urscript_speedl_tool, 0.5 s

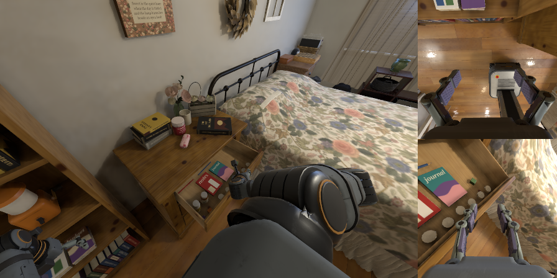R 189 667 440, 32 61 73, 89 -46 -1, 44. L -503 668 70, 0 100 0, 66 0 75, 106. Head -49 43. Camera 855, 0 68 73, 100 0 0

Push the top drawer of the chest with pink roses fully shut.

speedl(in_tool([-0.194, -0.077, -0.017, 0.31, 0.14, -0.55]), a=5) # right
rq_move(149) # right
speedl(in_tool([0.000, 0.000, 0.000, 0.00, 0.00, 0.00]), a=5) # left
rq_move(0) # left
set_head([0.00, 0.00])
